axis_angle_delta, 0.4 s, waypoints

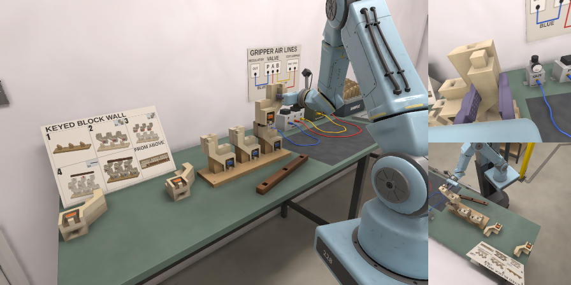R 39 -582 275, 37 -93 0, -93 -37 0, 27. Camera 479 292 455, -13 -92 -37, -98 17 -8

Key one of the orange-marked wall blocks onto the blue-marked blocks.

position: 0.0 -0.2 -0.8; rotation: -0.11 -0.05 0.99 0.5; gripper: 0.0
